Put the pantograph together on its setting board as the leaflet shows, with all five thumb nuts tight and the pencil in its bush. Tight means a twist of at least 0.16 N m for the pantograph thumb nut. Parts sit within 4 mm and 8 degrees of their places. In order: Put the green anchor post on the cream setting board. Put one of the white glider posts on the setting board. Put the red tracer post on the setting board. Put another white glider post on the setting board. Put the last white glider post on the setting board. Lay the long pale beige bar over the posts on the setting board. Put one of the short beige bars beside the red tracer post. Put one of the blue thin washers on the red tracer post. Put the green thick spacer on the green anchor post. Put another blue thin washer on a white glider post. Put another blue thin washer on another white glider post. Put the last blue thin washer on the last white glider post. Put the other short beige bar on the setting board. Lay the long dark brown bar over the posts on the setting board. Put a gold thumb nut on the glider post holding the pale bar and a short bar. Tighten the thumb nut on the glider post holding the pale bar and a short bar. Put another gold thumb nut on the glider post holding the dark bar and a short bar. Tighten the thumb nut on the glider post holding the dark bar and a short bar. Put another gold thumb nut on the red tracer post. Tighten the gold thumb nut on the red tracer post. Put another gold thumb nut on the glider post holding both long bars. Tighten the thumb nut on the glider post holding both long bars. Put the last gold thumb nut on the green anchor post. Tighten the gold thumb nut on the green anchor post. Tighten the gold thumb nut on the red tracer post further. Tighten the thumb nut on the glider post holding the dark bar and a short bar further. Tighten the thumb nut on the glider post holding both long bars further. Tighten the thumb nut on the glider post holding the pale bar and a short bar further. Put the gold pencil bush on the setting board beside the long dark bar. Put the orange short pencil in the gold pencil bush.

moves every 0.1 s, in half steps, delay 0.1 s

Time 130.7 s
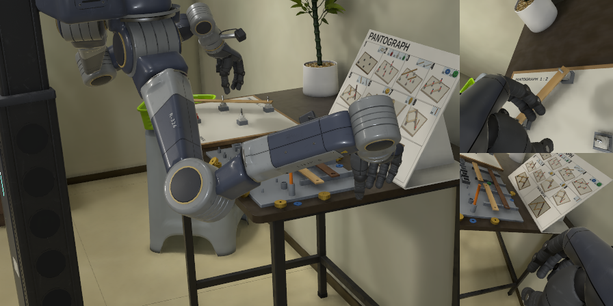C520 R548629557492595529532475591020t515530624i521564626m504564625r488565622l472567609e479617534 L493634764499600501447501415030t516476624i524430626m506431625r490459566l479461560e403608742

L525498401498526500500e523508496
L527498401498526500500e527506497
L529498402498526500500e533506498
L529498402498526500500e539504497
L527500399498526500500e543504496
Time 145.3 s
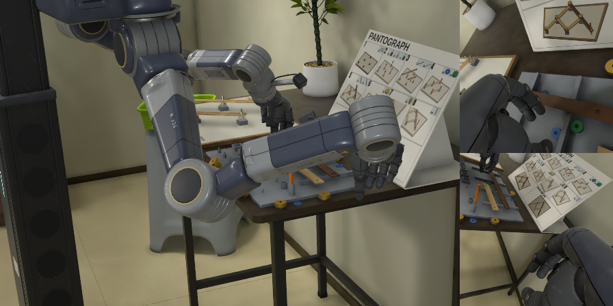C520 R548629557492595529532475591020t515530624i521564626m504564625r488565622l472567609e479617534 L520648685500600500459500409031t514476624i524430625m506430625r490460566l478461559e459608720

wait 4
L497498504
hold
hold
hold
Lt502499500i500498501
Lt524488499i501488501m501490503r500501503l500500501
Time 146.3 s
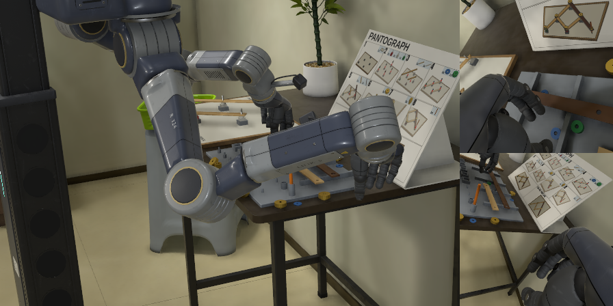C520 R548629557492595529532475591020t515530624i521564626m504564625r488565622l472567609e479617534 L521648686501600500459500409031t515476624i524430625m506430625r490460566l478461559e459608720

Lt546469488i502458495m500473504r499495528l500500512
Lt550450472i502442482m499439494r494459553l495485536
Lt528439458i502443473m498430477r491414540l485444541
Lt496445458i501469480m498447475r491402504l480421516
Lt487467474i500488489m499475481r498432480l484432491
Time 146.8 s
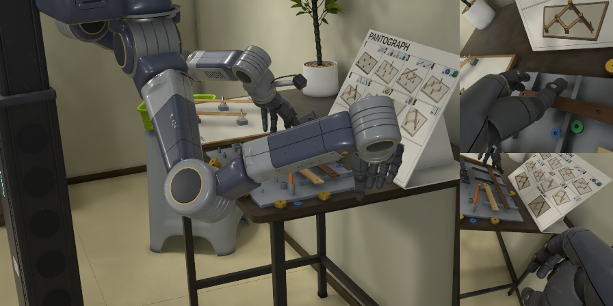C520 R548629557492595529532475591020t515530624i521564626m504564625r488565622l472567609e479617534 L521648686501600500459500409041t572420592i526365606m505362616r482403622l469431604e459608720

Lt490488491i499500500m500494494r501473482l492468484
Lt499504504i494517514m499515511r502499499
Lt496519512i491548526m499561519r502533518l500514509
Lt485532513i492576523m500597492r505582509l510551514
Lt473543504i497574509m502587457r507595469l519576488
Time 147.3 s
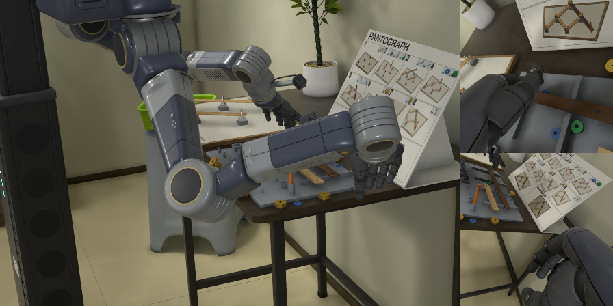C520 R548629557492595529532475591020t515530624i521564626m504564625r488565622l472567609e479617534 L521648686501600500459500409005t556409585i519390622m503388625r483377614l458389595e459608720

Lt470539494i500547498m505547451r506566449l518563462
Li500520496m503511471r503523456l513530458
Lt487514495i500504499m500501492l505504480
Lt494504497i500498501m500500497l501500494
Lt497502498i500501500l500500497
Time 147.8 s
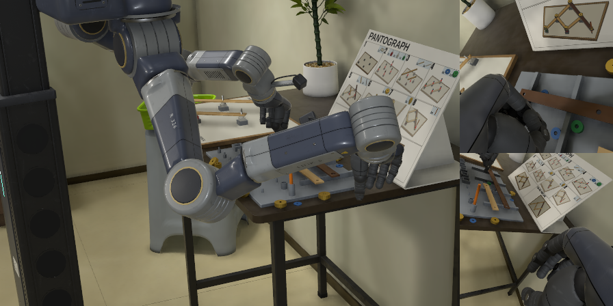C520 R548629557492595529532475591020t515530624i521564626m504564625r488565622l472567609e479617534 L520648686501600500459500409000t524455583i517451625m506456576r490460567l478462562e459608720

Lt499501498
Ll500500499
hold
Lt499500499
Lt499500499
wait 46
L496510499
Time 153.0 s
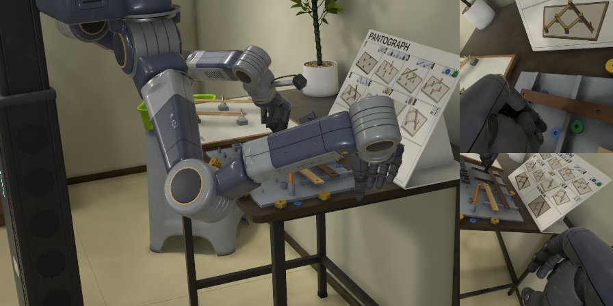C520 R548629557492595529532475591020t515530624i521564626m504564625r488565622l472567609e479617534 L521648686501600500459500409000t521456580i517453624m506456574r490460567l478461560e459608720

L496518497500502500500
L498522498
L498520500
L496516499
L498510502
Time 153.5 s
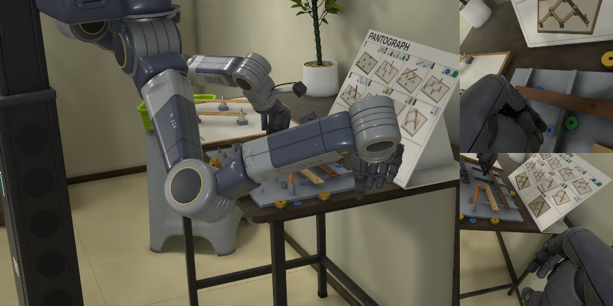C520 R548629557492595529532475591020t515530624i521564626m504564625r488565622l472567609e479617534 L520653685500600500458500409000t521456580i517453624m506456574r490460567l478461560e457610719

L498506502
L498504502
L498504500
hold
hold
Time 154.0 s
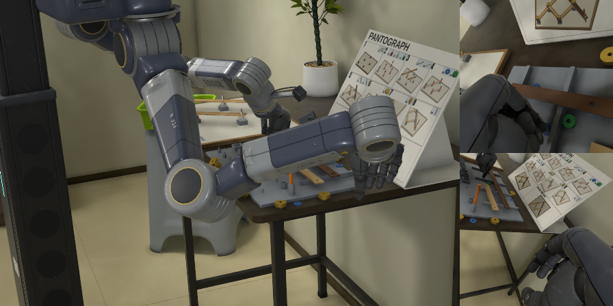C520 R548629557492595529532475591020t515530624i521564626m504564625r488565622l472567609e479617534 L520655685500600500459500409000t521456580i517453624m506456574r490460567l478461560e457611719

hold
L498500502
hold
L498502502
hold
L493502503
L488502508
L483502513
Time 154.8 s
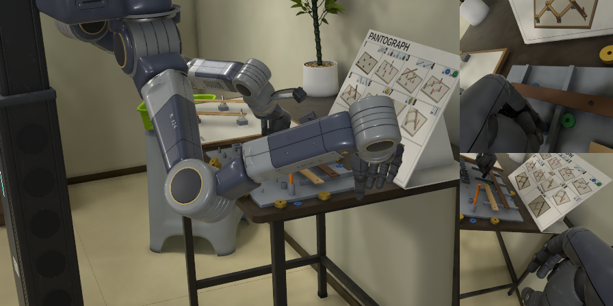C520 R548629557492595529532475591020t515530624i521564626m504564625r488565622l472567609e479617534 L520655685501600500459500409000t521456580i517453624m506456574r490460567l478461560e456611719

L481502515
L483500513
L483500513i499497501
L483502515i499497501
L481502515i499496501
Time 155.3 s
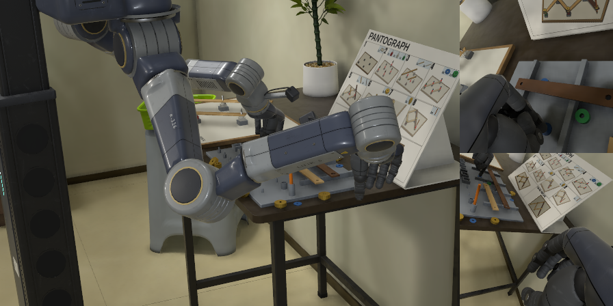C520 R548629557492595529532475591020t515530624i521564626m504564625r488565622l472567609e479617534 L516655689501600500458500409000t521456580i517454624m506456574r490460567l478461560e452613722

L486502510
L493502507
hold
L498500500
Li499495502
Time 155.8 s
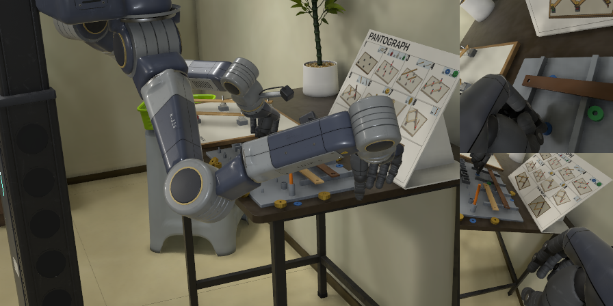C520 R548629557492595529532475591020t515530624i521564626m504564625r488565622l472567609e479617534 L514656691501600500459500409000t521456580i517454624m506456574r490460567l478461560e449614724

Li499495502
Li499495502
L498492502
L498480502i499496501
L498468500i500499500
L498460500i500503499
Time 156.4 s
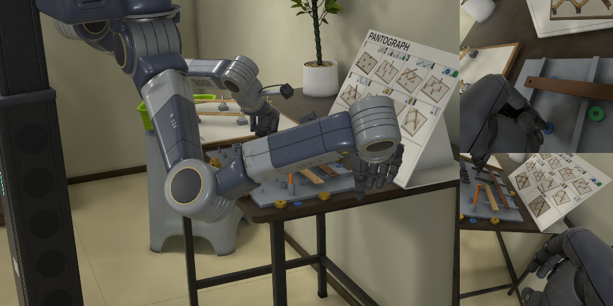C520 R548629557492595529532475591020t515530624i521564626m504564625r488565622l472567609e479617534 L514654691500600500459500409000t521456580i517449625m506456574r490460567l478461560e450613724

L498466500
L498482500
Li500502500
Li500501500
hold
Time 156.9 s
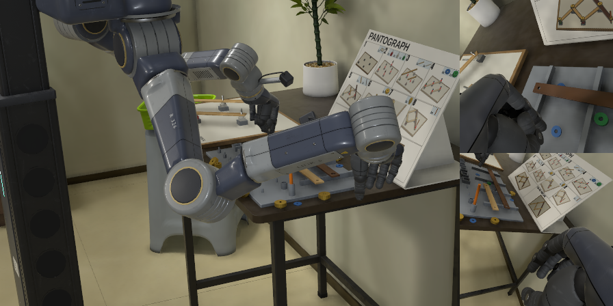C520 R548629556492595529532475591020t515530624i521564626m504564625r488565622l472567609e479617534 L514647690501600500458500409000t521456580i517452625m506456574r490460567l478461560e452611724

Lt500499502i500497501
Lt499500515i498482504
Lt497517537i497462504
Lt495545541i498452499
Lt495552528i500464497l501500500
